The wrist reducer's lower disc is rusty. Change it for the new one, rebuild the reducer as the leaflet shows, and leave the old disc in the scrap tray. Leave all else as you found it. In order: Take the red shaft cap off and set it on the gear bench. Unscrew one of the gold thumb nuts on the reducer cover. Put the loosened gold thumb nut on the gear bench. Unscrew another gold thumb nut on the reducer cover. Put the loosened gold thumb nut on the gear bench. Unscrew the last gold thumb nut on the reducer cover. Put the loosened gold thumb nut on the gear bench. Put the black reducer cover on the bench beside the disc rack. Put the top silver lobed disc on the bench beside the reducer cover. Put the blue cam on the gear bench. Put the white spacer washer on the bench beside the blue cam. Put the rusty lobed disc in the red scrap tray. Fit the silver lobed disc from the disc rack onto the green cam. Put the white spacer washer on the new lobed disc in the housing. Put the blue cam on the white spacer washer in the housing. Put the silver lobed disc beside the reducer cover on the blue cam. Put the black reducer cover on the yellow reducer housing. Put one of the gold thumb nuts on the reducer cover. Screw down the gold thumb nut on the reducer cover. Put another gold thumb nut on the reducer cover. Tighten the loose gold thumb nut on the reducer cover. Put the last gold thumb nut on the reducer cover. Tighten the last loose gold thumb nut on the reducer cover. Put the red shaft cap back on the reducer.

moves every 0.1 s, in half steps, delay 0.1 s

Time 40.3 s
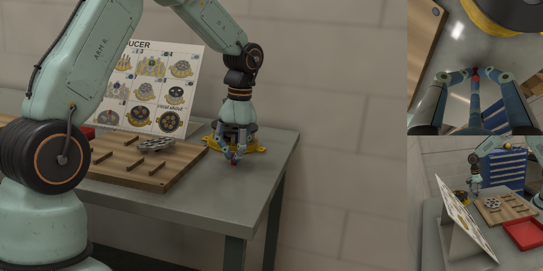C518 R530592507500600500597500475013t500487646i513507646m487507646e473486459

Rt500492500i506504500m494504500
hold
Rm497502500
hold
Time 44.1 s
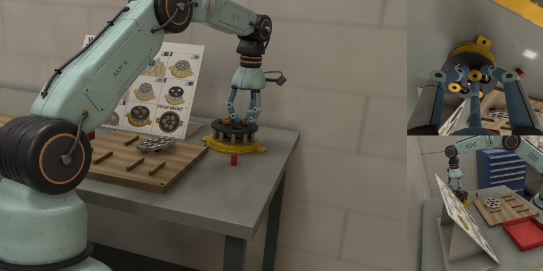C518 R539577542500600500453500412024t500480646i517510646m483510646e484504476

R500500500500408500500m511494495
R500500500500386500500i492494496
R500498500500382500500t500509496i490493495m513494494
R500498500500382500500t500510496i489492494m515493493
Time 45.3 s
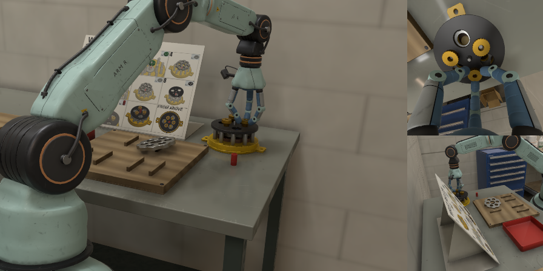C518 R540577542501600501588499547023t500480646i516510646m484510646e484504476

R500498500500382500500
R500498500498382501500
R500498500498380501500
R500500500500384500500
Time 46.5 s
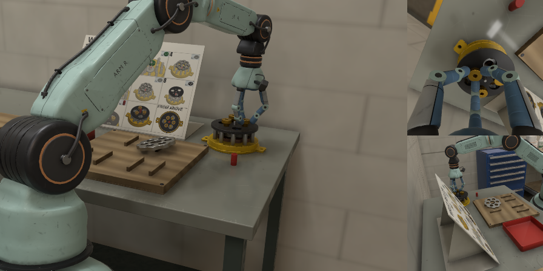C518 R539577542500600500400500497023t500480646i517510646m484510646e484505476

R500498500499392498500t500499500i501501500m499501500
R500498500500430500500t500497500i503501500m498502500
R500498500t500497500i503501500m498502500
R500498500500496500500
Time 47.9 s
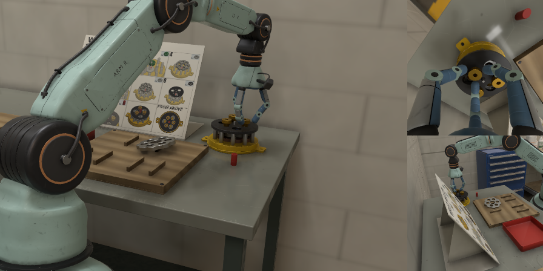C518 R539577542500600500403500525035t500474646i522513646m478513646e484504476

R500500500500616500500
R500500500500616500500
R500500500500618500500
R500500500500616500500
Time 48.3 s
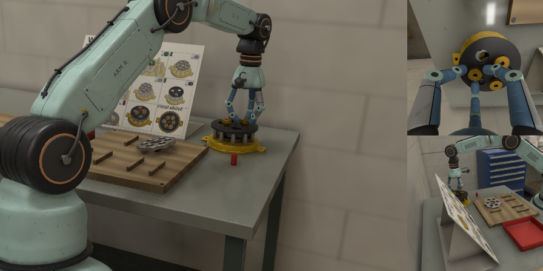C518 R539577542500600500458500591035t500474646i522513646m478513646e484504476

R500500500500616500500
R500500500500618500500
R500500500502616499500
R500500500502620499500
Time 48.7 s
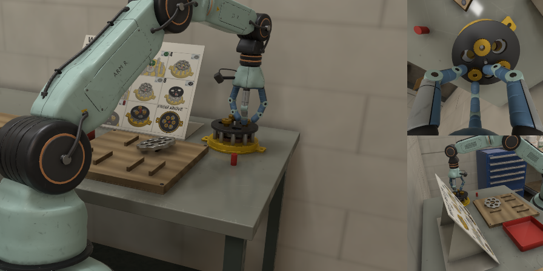C518 R539577542500600500543500590035t500474646i522513646m478513646e484504476

R500500500500616500500
R500502500501618502500
R500502500500618500500
R499500498500618500500
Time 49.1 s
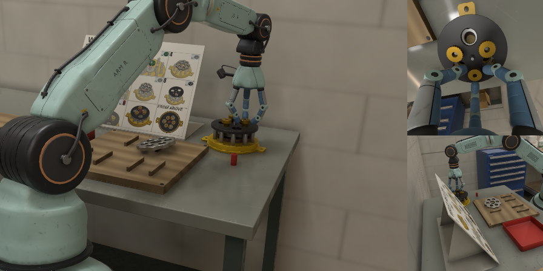C518 R539577542500600500597500524035t500474646i522513646m478513646e484504476

R500500500500616500500
R500500500500616500500
R500500500500618500500
R500498500500618500500
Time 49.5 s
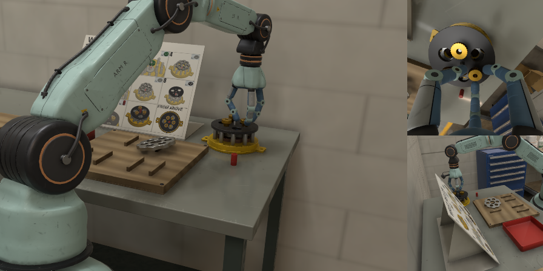C518 R539577542500600500580500440035t500475646i522513646m478513646e484504476

R500500500500616500500t500504500i497498500m504498500
R500500500500618500500
R500500500500616500500i497498500m504498500
R500500500500618500500t500504500i497498500m504497500
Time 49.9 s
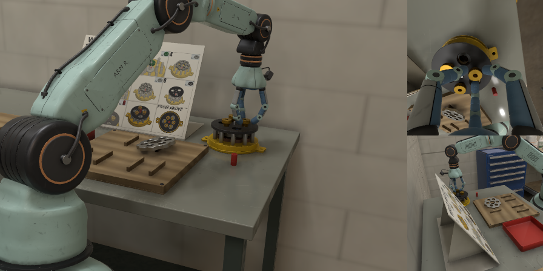C518 R539577542500600500504500400029t500478646i519511646m481511646e484504476

R500500500499564498500i496498500
R500500500499470498500t500499500i498499500m500499500
R500500500500406500500t500503498i494497497m506496496
R500500500500386500500t500509496i489493494m513493493
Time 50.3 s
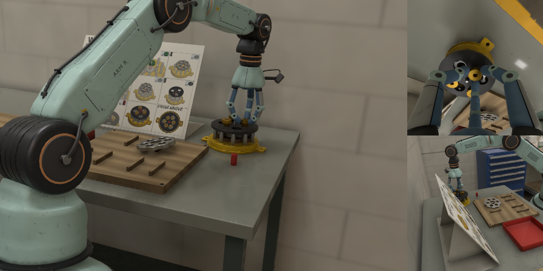C518 R539577542500600500488500401026t500479646i518511647m482510647e484504476

R500500500500384500500t500512495i485490491m517492491
R500500500500380500500
R501500502500384500500
R501498502500384500500
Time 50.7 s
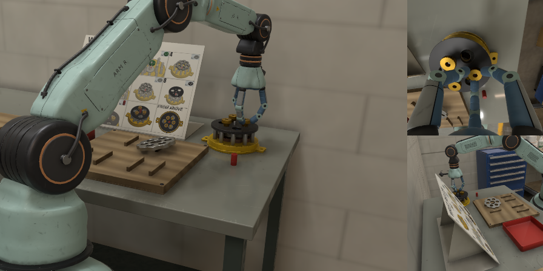C518 R539577542500600500576500435023t500481645i516511646m483508646e484504476

R500498500500382500500
R500498500500384500500
R500498500500382500500
R500500500500384500500
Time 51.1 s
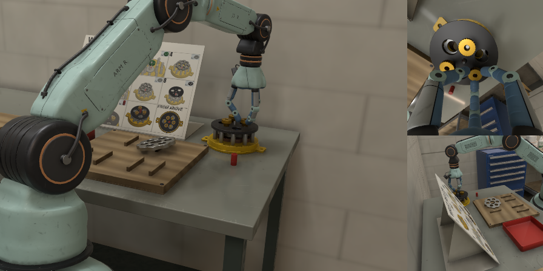C518 R540577542500600500600500507023t500481645i516511646m483508646e484504476

R498500501500382500500
R498498501500384500500
R498498501500382500500
R500498500500384500500
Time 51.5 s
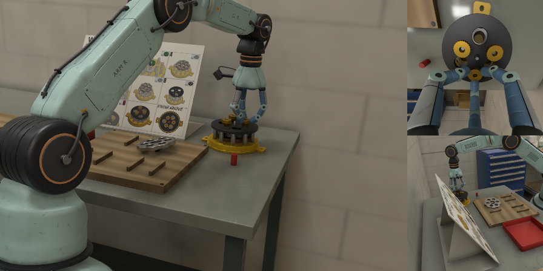C518 R540577542500600501558499582023t500481645i516511646m483508646e484504476

R500498500500382500500
R498500501500382500500
R498500501499382498500
R500498500499384498500
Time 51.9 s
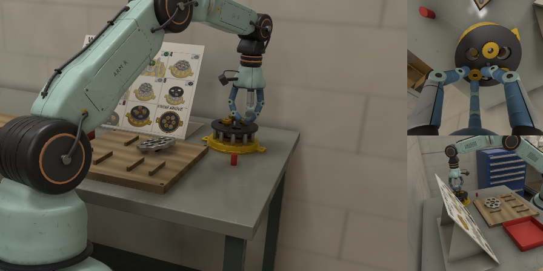C518 R540577542500600501474499596023t500481645i516511646m483508646e484504476

R499498498500382500500
R499500498500382500500
R500498500500382500500
R500498500500382500500
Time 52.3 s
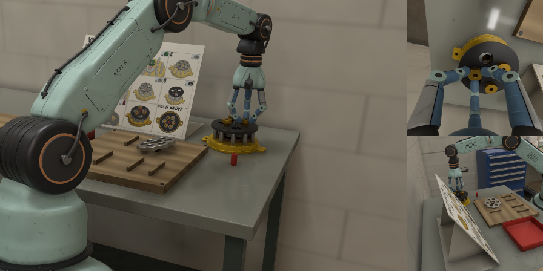C518 R539577542500600501409500540023t500481645i516511646m483508646e484504476

R499500498500384500500t500505498i493495497m508497497
R499498498499382498500t500501500i499500500m500499500
R500498500499408498500t500498500i502501500m498501500
R500500500500454500500t500497500i503501500m498502500
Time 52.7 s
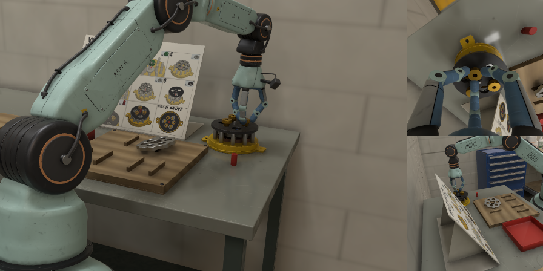C518 R539576542500600500410500457025t500480646i516512646m482508646e484504476

hold
hold
Ri502501500m498501500
R500500500500508500500t500499500i502500500m498502500
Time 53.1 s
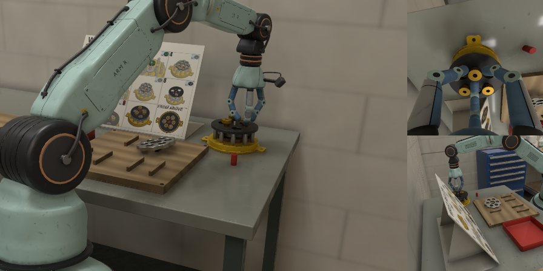C518 R539576542500600500415500447030t500477646i519513646m480510646e484504476

R500500500500550500500t500498500i502500500
R500500500500594500500
R500500500500614500500i501500500m499501500
R500502500500618500500
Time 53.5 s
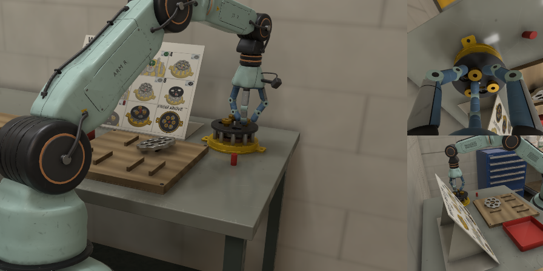C518 R539576542500600500400500492034t500475646i521513646m479512646e484504476

R500502500500616500500
R500500500500616500500t500499500
R500500500500618500500
R500500500500616500500
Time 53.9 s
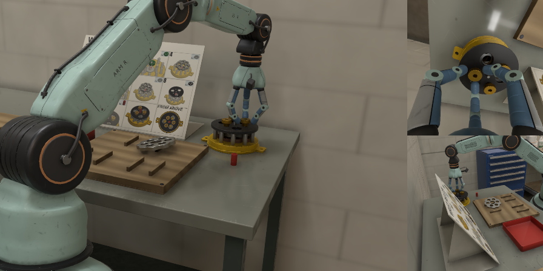C518 R539577542500600500430500572035t500475646i521513646m478512646e484504476

R500500500501618502500
R500500500501618502500
R500500500500616500500
R500500500500618500500
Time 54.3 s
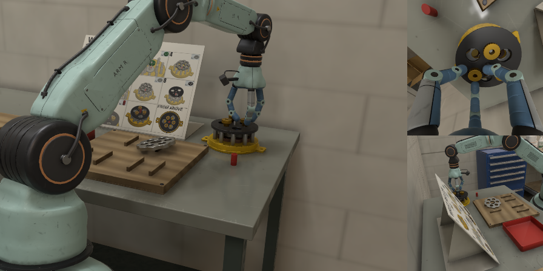C518 R539577542500600500512500599035t500474646i521513646m478512646e484504476

R500500500500616500500
R500500500500616500500
R500500500500618500500
R500500500500618500500
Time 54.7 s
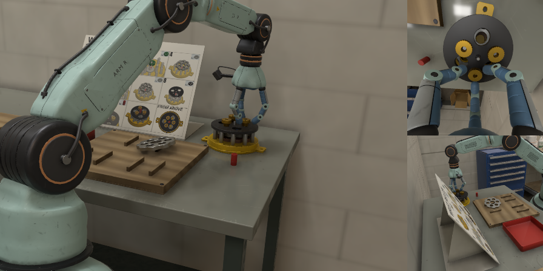C518 R539577542500600500584500554035t500474646i521513646m478512646e484504476

R500500500500616500500
R500500500500616500500
R500500500500618500500
R500500500500618500500
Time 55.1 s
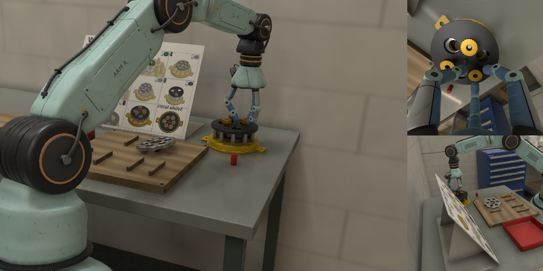C518 R539577542500600500595500469035t500474646i521513646m478512646e484504476

R500500500500616500500
R500500500500616500500t500504500i497498500m504498500
R500500500500618500500t500508500
R500500500500616500500t500503500i497498500m504498500
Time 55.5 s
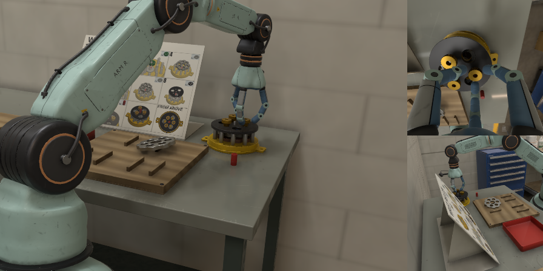C518 R539577542500600500536500407032t500476646i520512646m479512646e484505476

R500500500500618500500t500503500i496498500m504498500
R500500500499600498500t500498500i496498500
R500500500499518498500t500503499i497498498m503498498
R500500500500432500500t500508497i491495495m509493495
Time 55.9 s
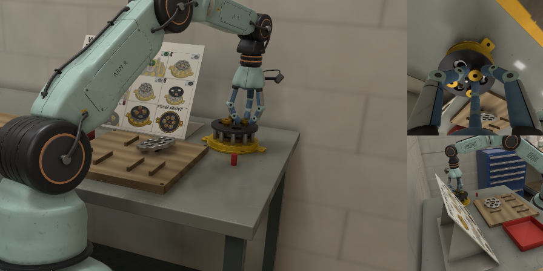C518 R539577542500600500465500407026t500478646i518510647m483511647e484504476

R500500500500392500500t500513495i486492492m515491492
R500500500500382500500i486491492m516492492
R500498500500382500500
R500498500500384500500
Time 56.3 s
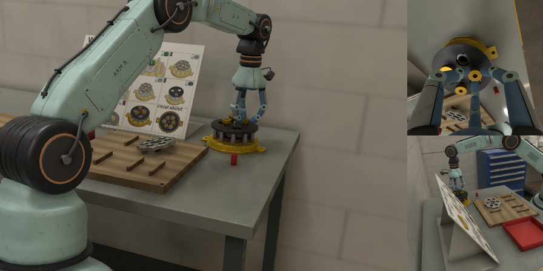C518 R539577542500600500542500409023t500481646i516510645m484510646e484504476

R500500500500382500500
R500498500500384500500
R500498500500384500500
R500500500500382500500
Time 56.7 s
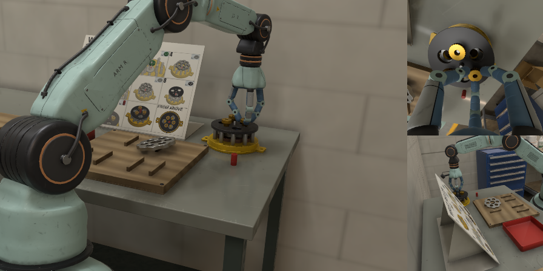C518 R539577542500600500599500484023t500481646i516510645m484510646e484504476

R500498500500380500500
R500498500500384500500
R500500500500382500500
R500498500500384500500t500511495i487490493m515493492
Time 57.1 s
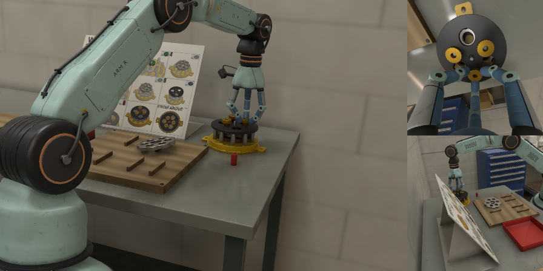C518 R539577542500600501581500559023t500481646i516510645m484510646e484504476

R500498500500384500500
R500500500500382500500
R500500500500382500500
R498498501500384500500
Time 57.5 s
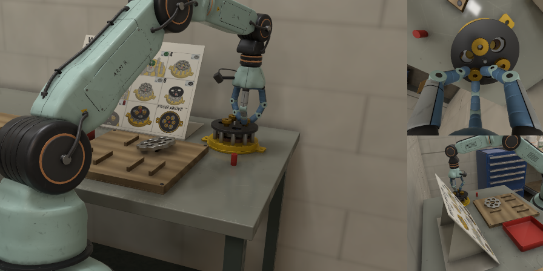C518 R540577542500600501506499600023t500481646i517510646m484510646e484504476

R498498501500382500500
R500500500500382500500
R500498500500382500500
R500498500500382500500
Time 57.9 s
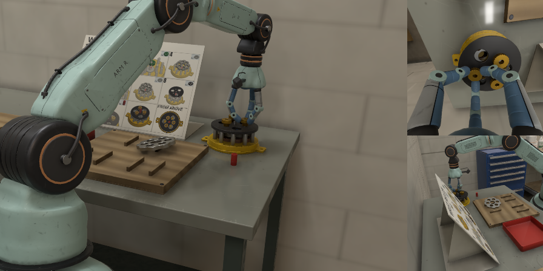C518 R539577542500600500426499568023t500481646i517509646m484510646e484505476

R500500500500384500500
R500500500502382499500t500509496i490493495m511494495
R500498500502384499500t500503499i497498499m504498499
R500498500499392498500t500499500i501500500m499500500
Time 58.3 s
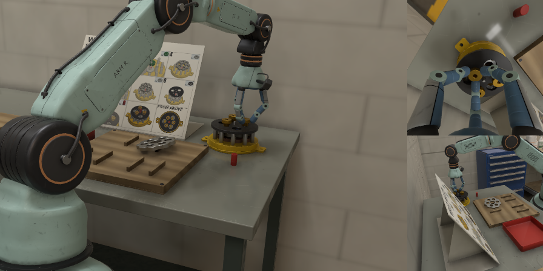C518 R539577542500600501403500475024t500480646i517510646m484511646e484504476

R500500500499434498500t500497500i503501500m497501500
R500500500500476500500t500497500i503501500m498502500
Rm498502500
Rt500498500m498501500
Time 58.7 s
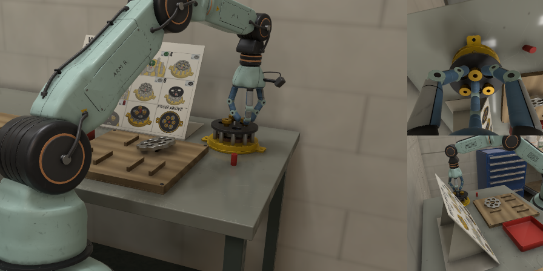C518 R540576542500600500415500448029t500477646i520511646m481512646e484504476

Rt500498500i501501500m498501500
R498500501500530500500i501501500m498500500
R498502501500578500500i501501500
R500502500500608500500i501501500
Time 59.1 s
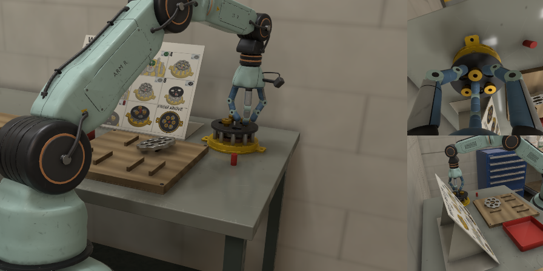C518 R539577542500600500401500483034t500475646i521512646m479512646e484504476

R500500500500618500500m499500500
R500500500500618500500
R500500500500616500500
R500500500500618500500
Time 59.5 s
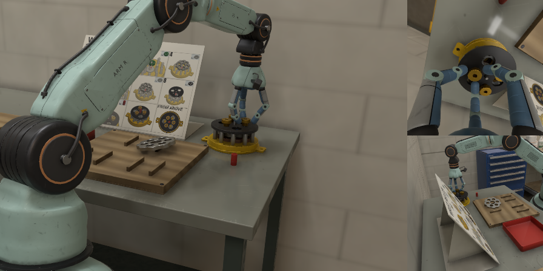C518 R539577542500600500418500557035t500475646i522513646m478512647e484504476

R500500500500616500500
R500500500500618500500
R500500500501618502500
R500500500501618502500
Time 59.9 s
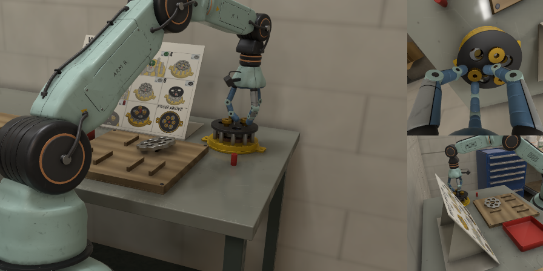C518 R539577542500600500492500600035t500475646i522513646m478512647e484504476

R500500500500618500500
R500500500500618500500
R500500500500616500500
R502500499500616500500
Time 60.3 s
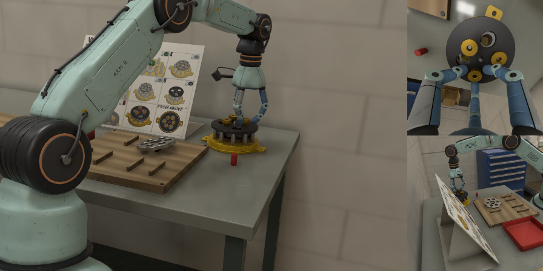C518 R539577542500600500572500570035t500475646i522513646m478512647e484504476

R500502500500618500500
R500500500500618500500
R500500500500616500500
R500500500500616500500
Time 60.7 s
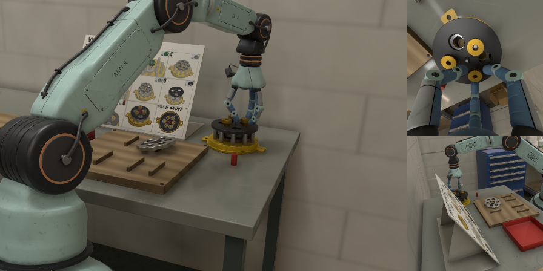C518 R539577542500600500598500478035t500475646i522513646m478512647e484504476

R500500500500618500500
R500500500500618500500
R500500500500618500500i500499500m501500500
R500500500500616500500t500504500i496498500m504498500
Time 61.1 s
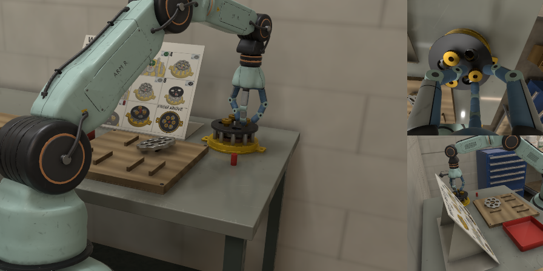C518 R539577542500600500555500416035t500475646i522513646m478513647e484505476

R500500500500618500500
R500500500500616500500i496498500m504498500
R500500500500618500500t500504500i496497500m504497500
R500500500500558500500t500499500i499499499m501499499
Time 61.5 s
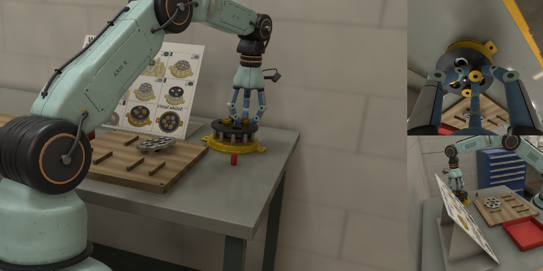C518 R539577542500600501465501406026t500480646i518510647m482511647e484504476

R500500500500460500500t500504498i493496496m507496496
R500500500499402498500t500509496i487494493m513492493
R500500500499386498500t500512495i485491492m516492492
R500498500500382500500
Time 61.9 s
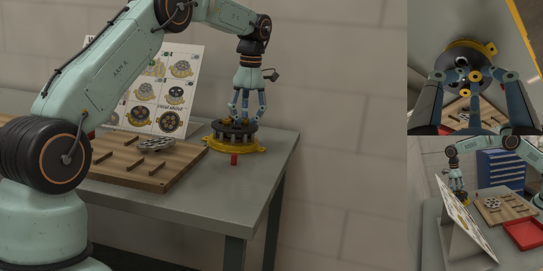C518 R539577542500600500522500402023t500481645i516511646m483509646e484504476

R500498500500380500500i487490493
R500498500500382500500
R500498500500384500500
R500498500500384500500i487489493m515494493
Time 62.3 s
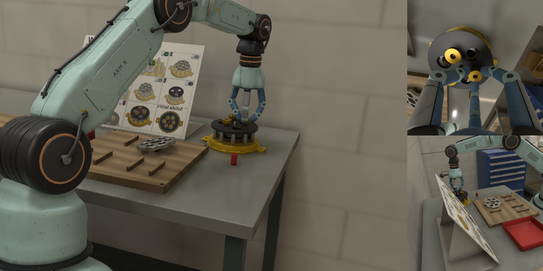C518 R539577542500600500590500455023t500481645i516511646m483509646e484504476

R500498500500382500500
R500498500500380500500
R501498502500384500500
R499498502500384500500
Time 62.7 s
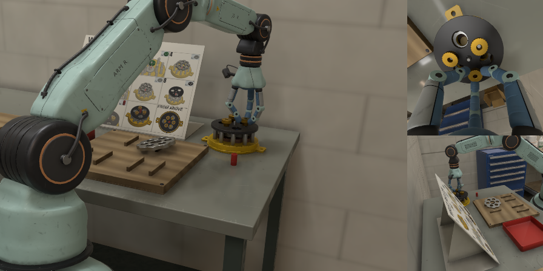C518 R540577542500600501591499541023t500481646i517510646m483509646e484504476

R498498501500382500500
R498498501500384500500
R498498501500382500500
R498500501500380500500
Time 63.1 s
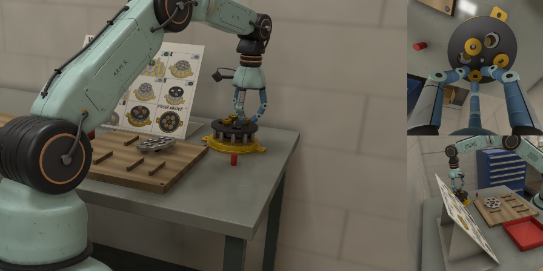C518 R540577542500600501515499599023t500481646i516510646m483509646e484504476

R498500501500382500500
R498498501500382500500
R498498501500382500500
R498500501499384498500
